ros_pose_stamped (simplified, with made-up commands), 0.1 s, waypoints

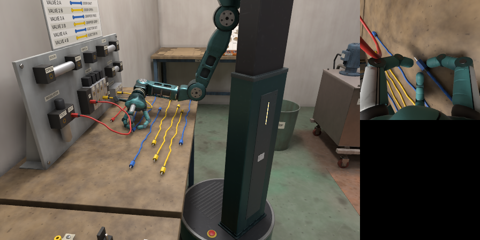R 193 426 812, -47 46 -75, 54 -52 -66, 32, tips 0 -24 136, 21 12 136, -21 12 136. Base. Camera -690 864 1290, 71 -56 -42, -62 -78 -2
pose: {position: {x: 0.1935, y: 0.4260, z: 0.8118}, orientation: {x: -0.862, y: -0.364, z: 0.136, w: 0.327}}
gripper: {position: 0.0315}
thumb: {thumb_x: 0.0000, thumb_y: -0.0239, thumb_z: 0.1364}
index: {index_x: 0.0211, index_y: 0.0122, index_z: 0.1363}
middle: {middle_x: -0.0207, middle_y: 0.0120, middle_z: 0.1364}
base: {forward: 0.0000, left: 0.0000, turn_left: 0.000}

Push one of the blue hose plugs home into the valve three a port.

pose: {position: {x: 0.1939, y: 0.4270, z: 0.8103}, orientation: {x: -0.861, y: -0.360, z: 0.135, w: 0.333}}
gripper: {position: 0.0339}
thumb: {thumb_x: 0.0000, thumb_y: -0.0247, thumb_z: 0.1363}
index: {index_x: 0.0217, index_y: 0.0124, index_z: 0.1366}
middle: {middle_x: -0.0216, middle_y: 0.0127, middle_z: 0.1366}
base: {forward: -0.0002, left: 0.0000, turn_left: 0.000}
